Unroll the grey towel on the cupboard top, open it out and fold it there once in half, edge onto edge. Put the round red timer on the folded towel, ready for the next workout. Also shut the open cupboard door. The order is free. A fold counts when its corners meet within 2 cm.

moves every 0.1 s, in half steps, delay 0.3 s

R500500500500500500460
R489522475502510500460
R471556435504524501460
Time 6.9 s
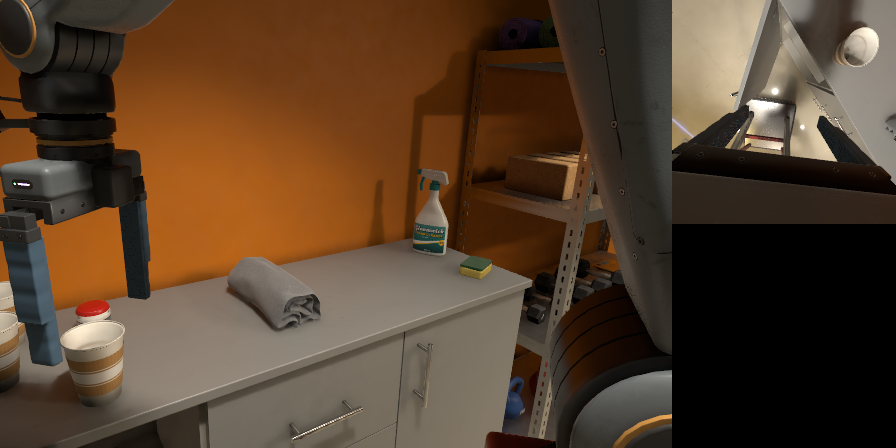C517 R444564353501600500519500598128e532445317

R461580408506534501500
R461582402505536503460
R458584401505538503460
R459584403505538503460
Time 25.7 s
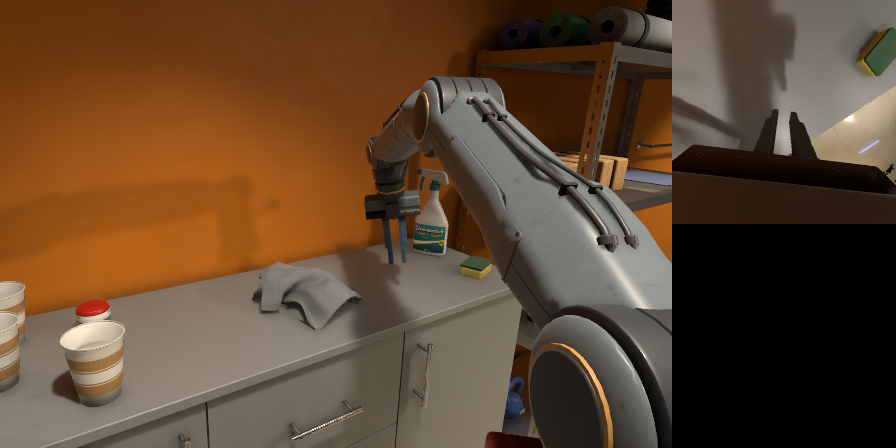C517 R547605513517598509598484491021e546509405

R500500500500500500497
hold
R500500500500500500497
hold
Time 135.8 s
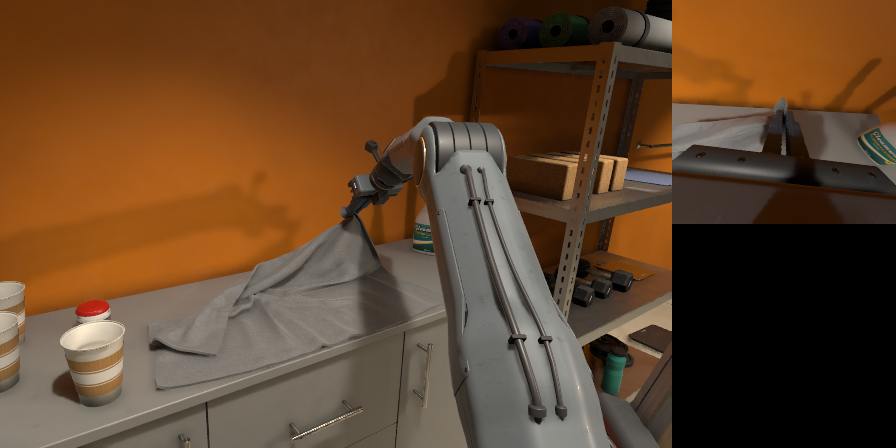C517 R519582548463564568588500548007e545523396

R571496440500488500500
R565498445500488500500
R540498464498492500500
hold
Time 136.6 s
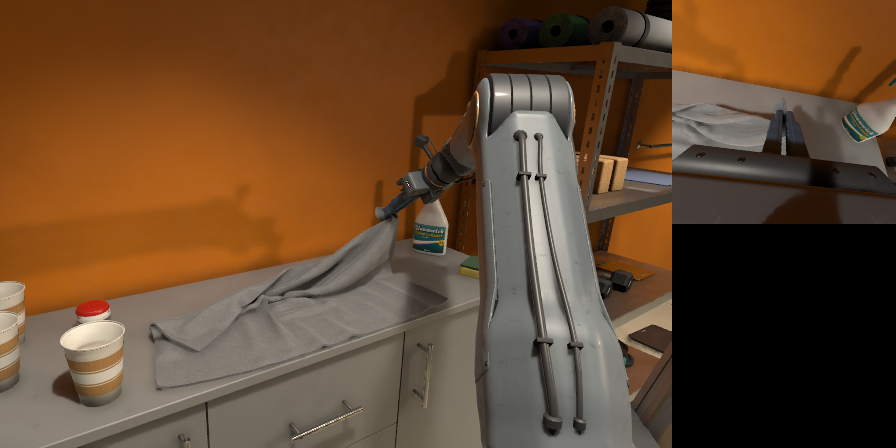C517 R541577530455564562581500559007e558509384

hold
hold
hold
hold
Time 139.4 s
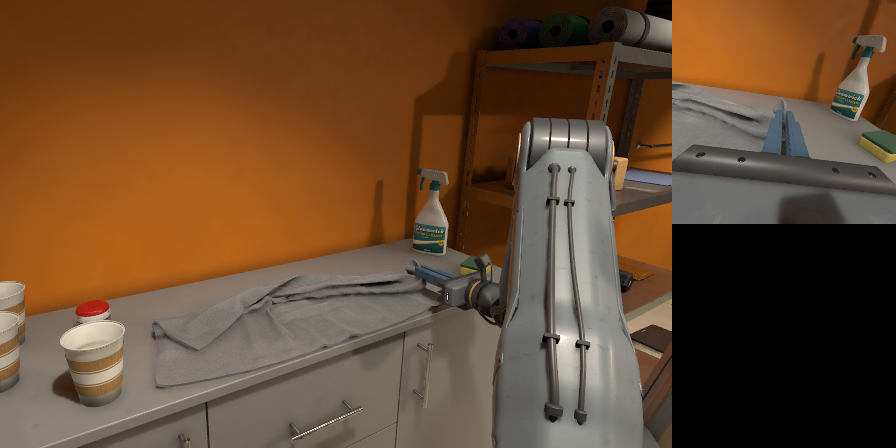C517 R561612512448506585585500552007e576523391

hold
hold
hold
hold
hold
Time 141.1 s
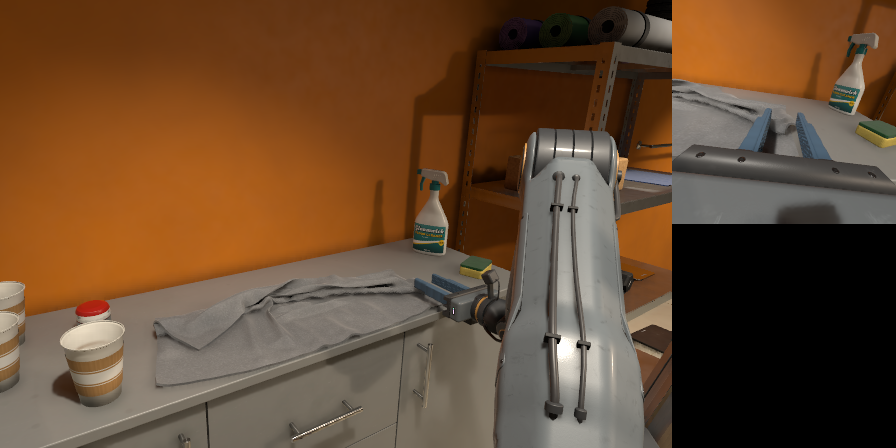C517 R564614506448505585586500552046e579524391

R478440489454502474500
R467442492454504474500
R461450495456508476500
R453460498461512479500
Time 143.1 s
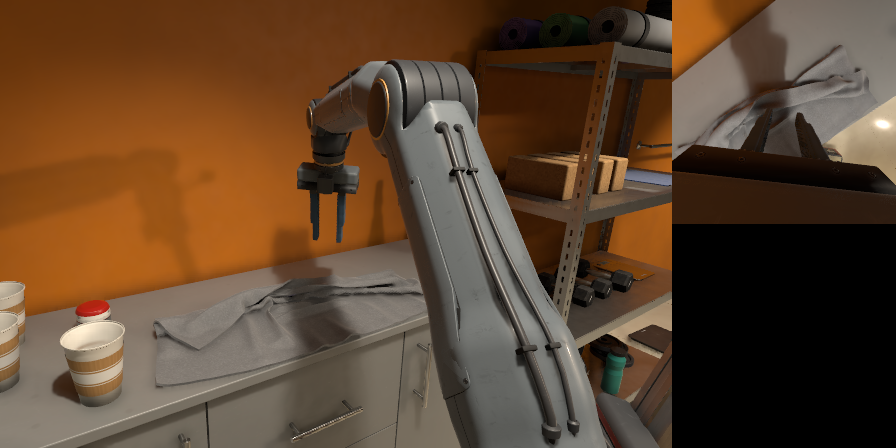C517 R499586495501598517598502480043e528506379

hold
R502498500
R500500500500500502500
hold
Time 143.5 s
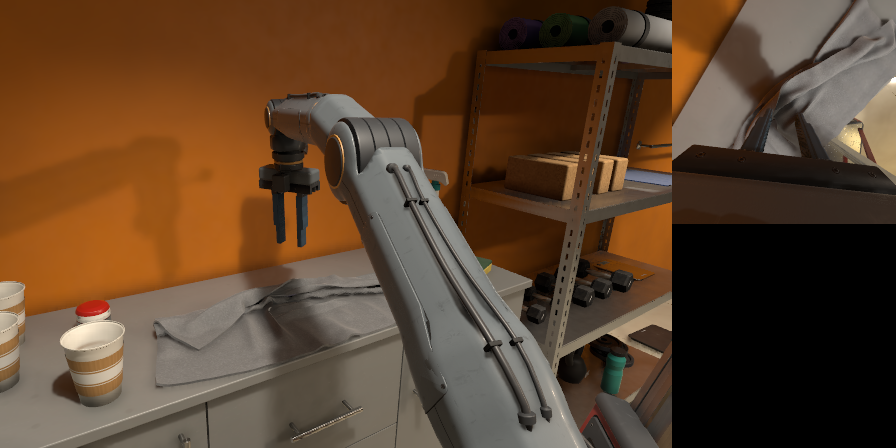C517 R481588492503600504590499457043e516522390

R503508504500502502497
R500540516498512502500
R500574528494522503500
R501590534494524503500
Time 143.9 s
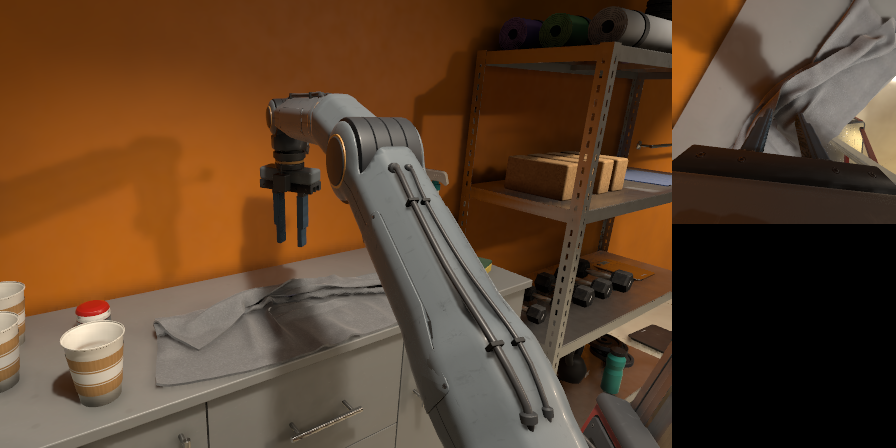C517 R481588492502600505590500457043e517522390

R502586530497522505500
R498570518498512502500
R499556508498504502500
R498548502
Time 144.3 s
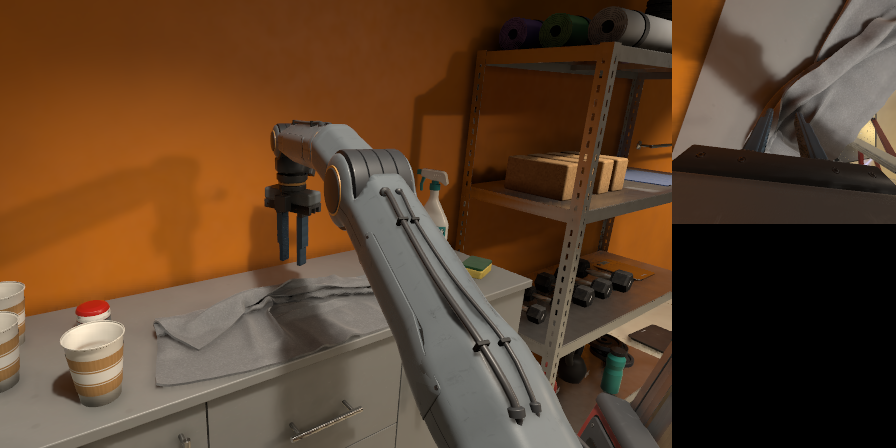C517 R482603498501600501583500444040e516533397

R500544500
R498528500
R500508500
hold
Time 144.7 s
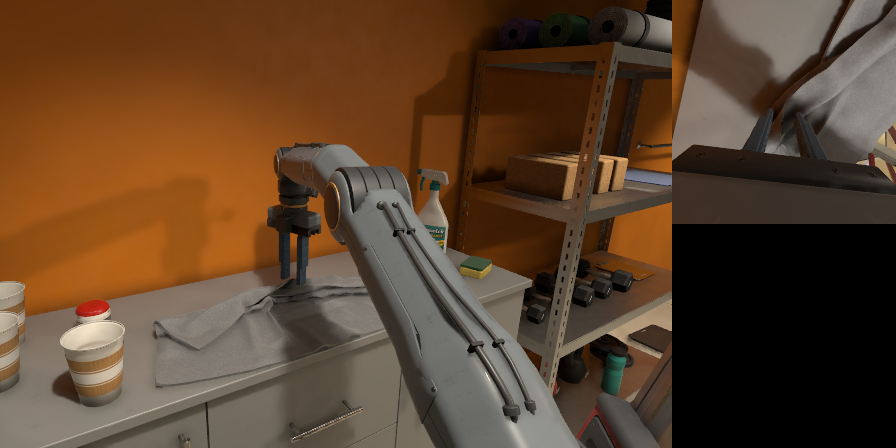C517 R482615500499600500580500440040e516539400

R500498500500500500480
hold
hold
hold
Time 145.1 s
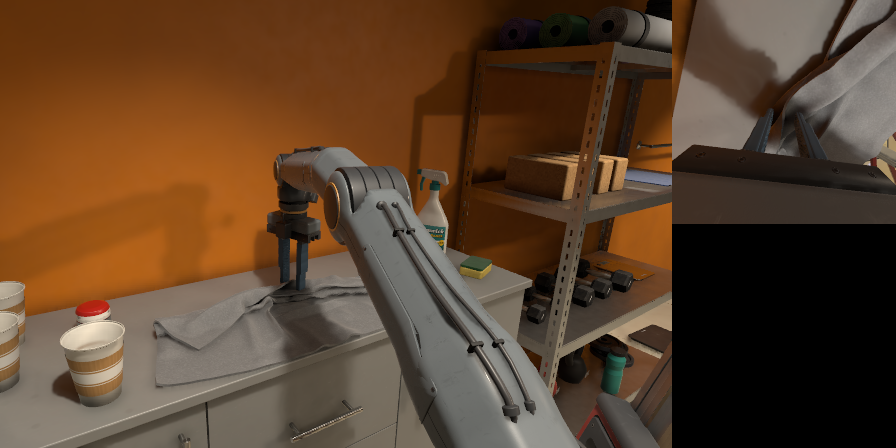C517 R481618500499600500580500441040e516539400

hold
hold
R500500500500500500490
R500500500500500500490
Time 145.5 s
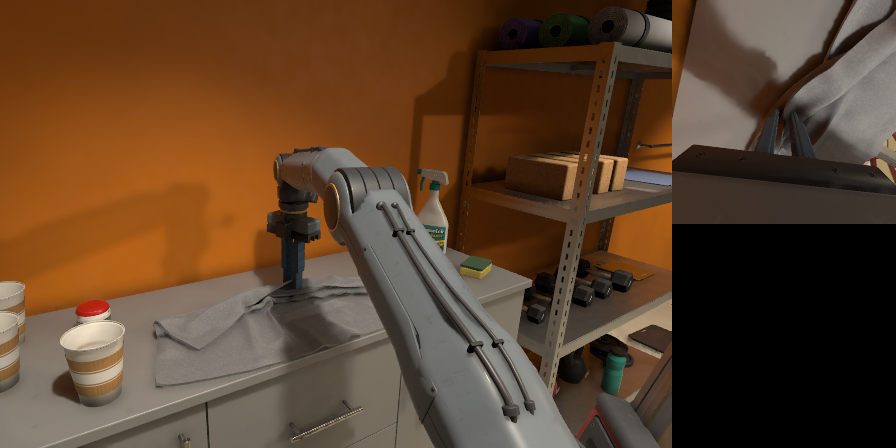C517 R481618500499600500580500441020e516540400

R500500500500500500495
R500500498502500500495
hold
hold
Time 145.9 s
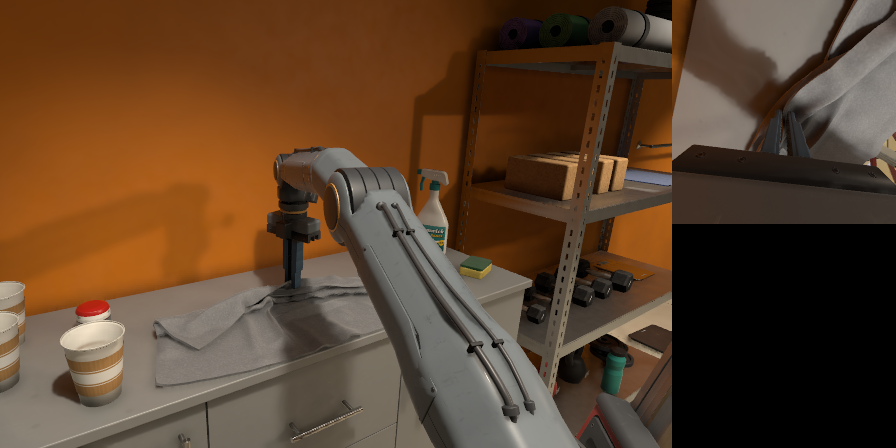C517 R481618500499600500580500441004e516540400

R500500502
hold
hold
hold
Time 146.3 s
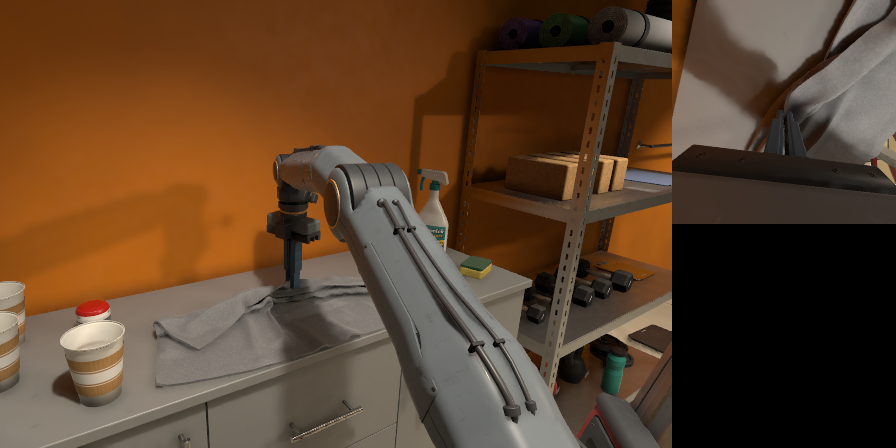C517 R481618499500600500580501441004e516538399

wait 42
R505468489503504504500
R509434481505506505500
R515414474509508507500
R514426472509508509500
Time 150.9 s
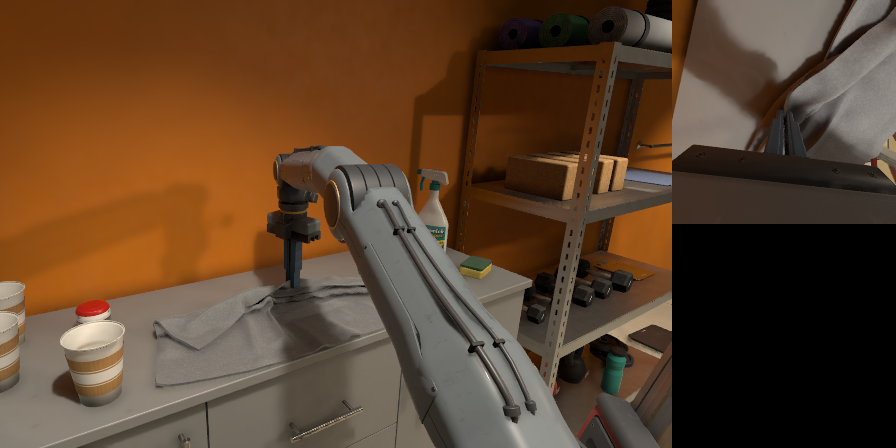C517 R481617499499600500580501440004e516539399

R519430459509508509500
R520442451509510509500
R524456440512510511500
R527470434512510511500
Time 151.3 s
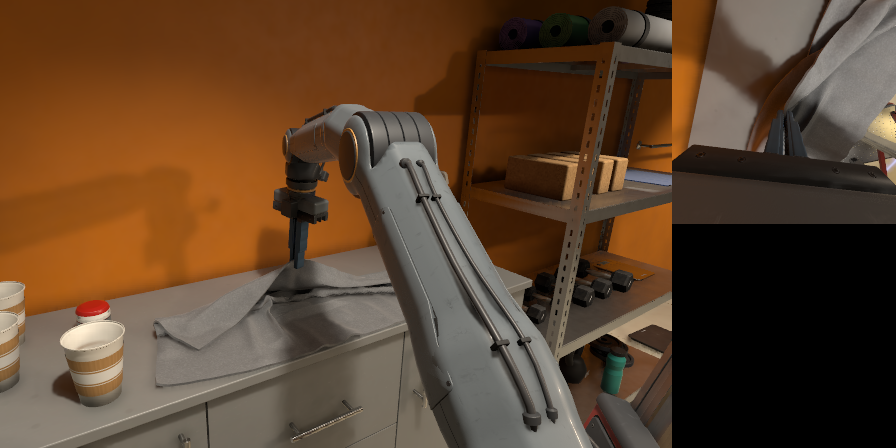C517 R485601494493600507576510436004e520521390

R529486429510510511500
R529500429510512511500
R529514433510510511500
R524526438509508509500
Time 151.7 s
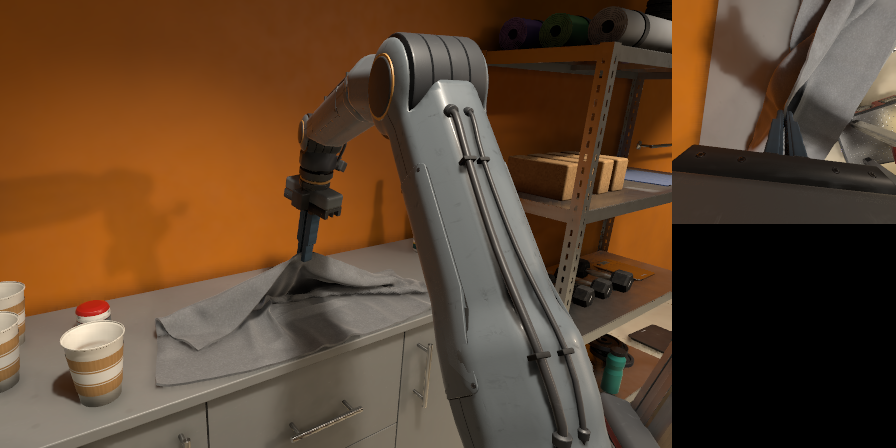C517 R490593480487598517570521432004e528500372

R523536444509508509500
R521542447509508509500
R521546449507508509500
R520548451507508507500
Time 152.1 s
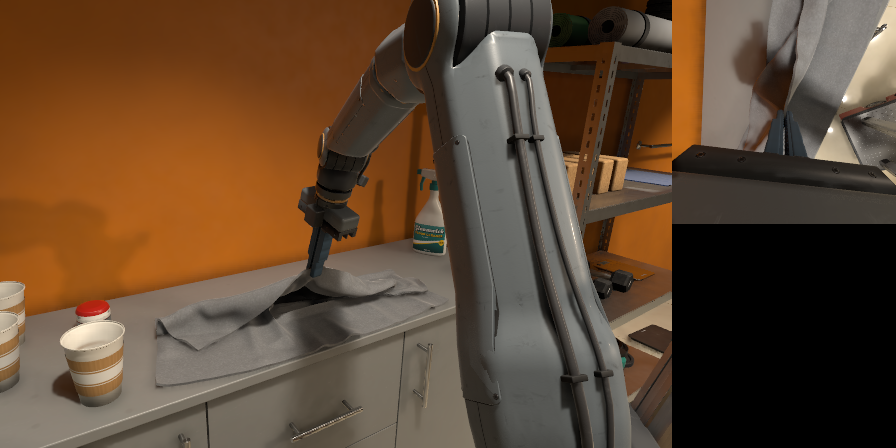C517 R496597467481595525563531429004e534489356

R517548459507506505500
R514546466505504503500
R512548472503504504500
R511546476
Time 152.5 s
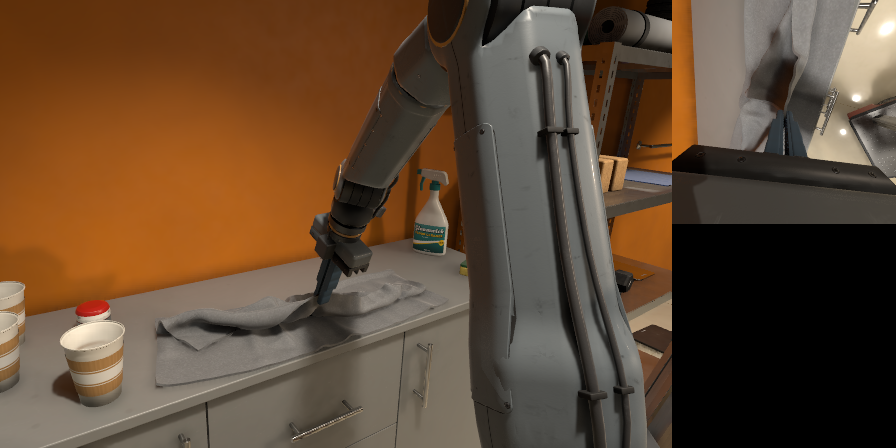C517 R500607456477592533556540428004e538484347

R508530485
R503510494
hold
hold
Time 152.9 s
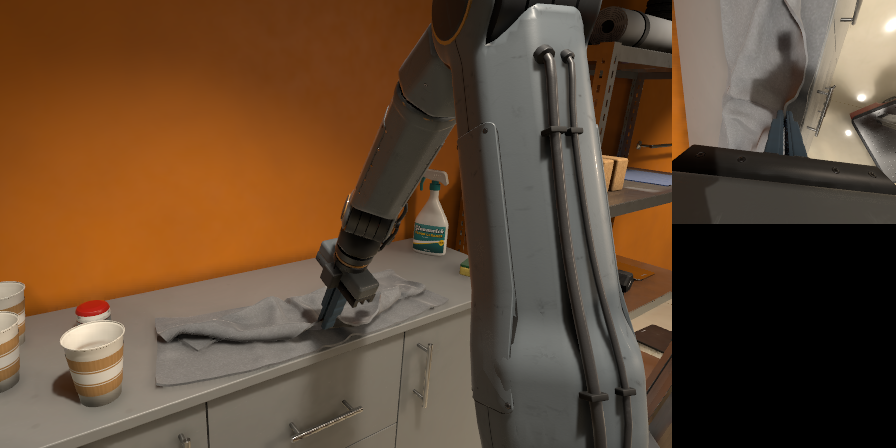C517 R503616450476591535554542427004e538484346

hold
R503510492
R504518485500500500526
R505512489
R501504496
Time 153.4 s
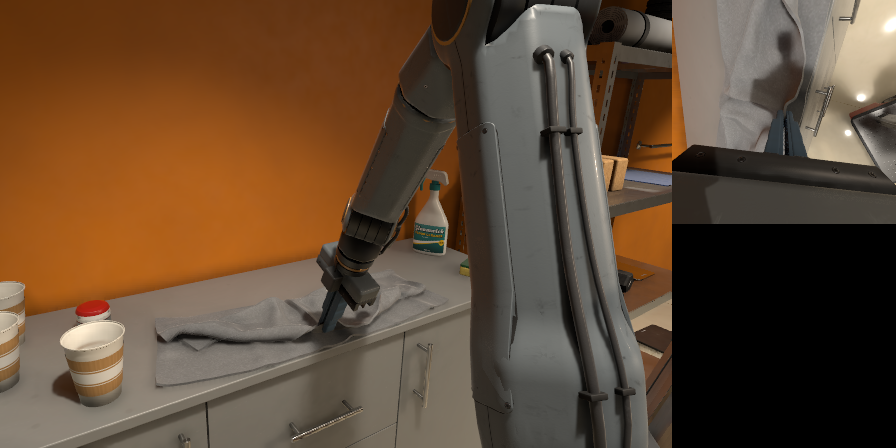C517 R503617450476591535554542427004e538484346

hold
hold
hold
R502494500
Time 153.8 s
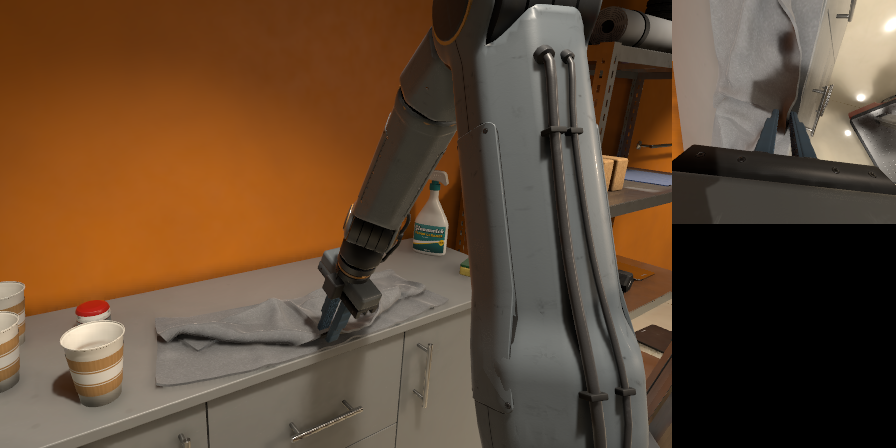C517 R504619448476591535554542427029e538484346

R515460494
R529424492500500500514
R545420518495500497500
R554440555489500493500
R560464585485500490500
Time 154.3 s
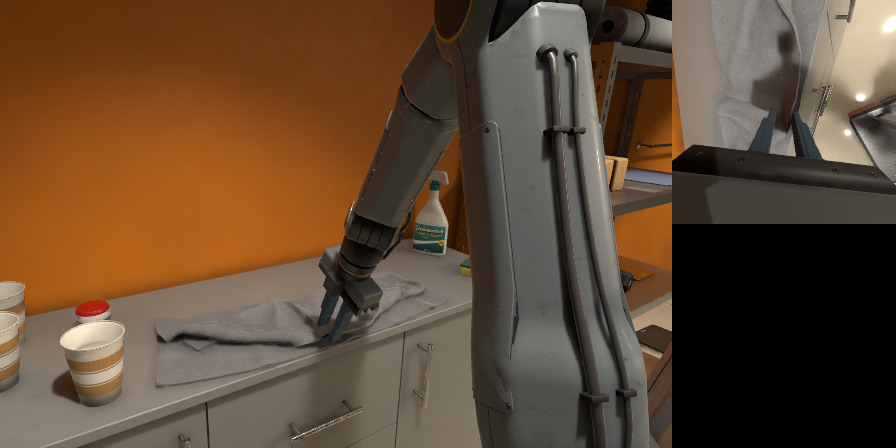C517 R505616447476591535554542427030e539483344

R560478597484500488500
R559484605484502488500
R561484607484502488500
R561484605484500488500
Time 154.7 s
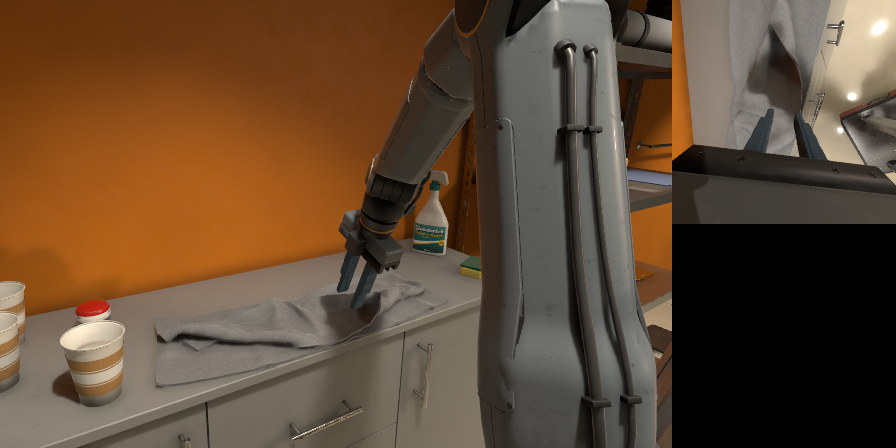C517 R515602457479594529556535425044e542483346

R559484605484500488500
R554484598486500488500
R551486592486500488500
R540488573491500491500
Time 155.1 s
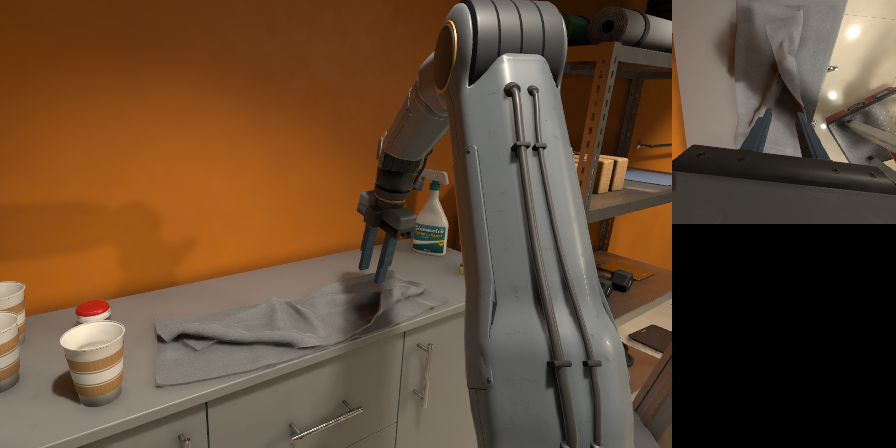C517 R528599480488598516558520421044e543495368

R527494551495500495500
R519492536497500496500
R517496534495500497500
R517494534495500497500
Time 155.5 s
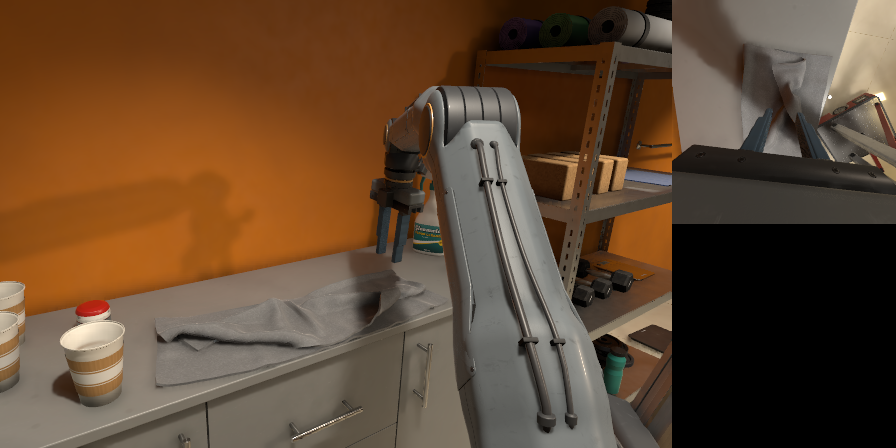C517 R539596499495600505559507420044e545514390

R517494536495500497500
R516496528495500497500
R510502513
hold
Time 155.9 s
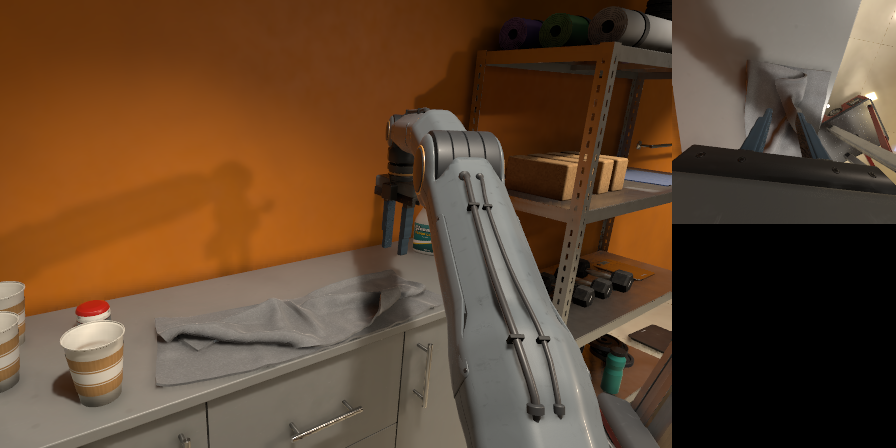C517 R543595506498600502559503419044e546528399

R500496500
hold
hold
R499518524509484493500
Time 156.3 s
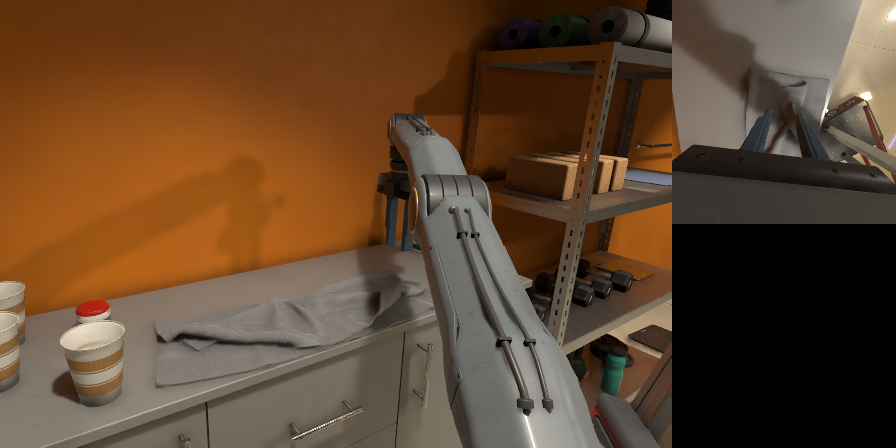C517 R545594510499600500559500419044e546542406

R499538551518466485500
R496548561522460483500
R496546559522460485500
R495558553520464485500
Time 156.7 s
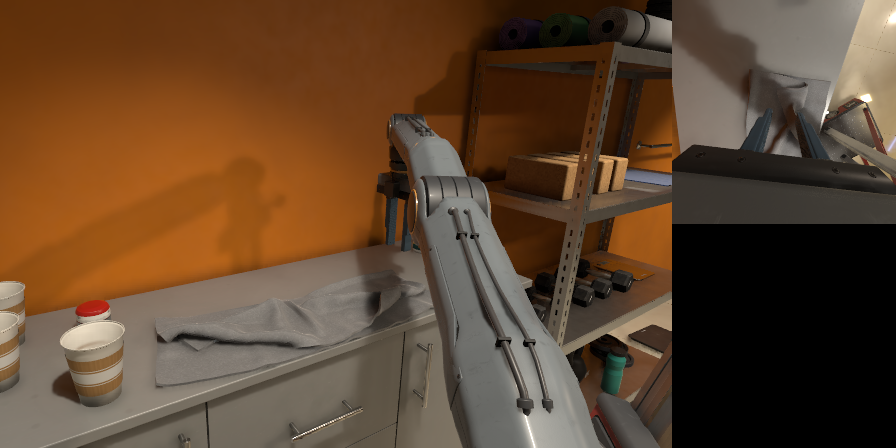C517 R545595512501600502563501422044e546543406

R498566547515470488500
R498572529505482491500
R498570512497492496500
R499554504
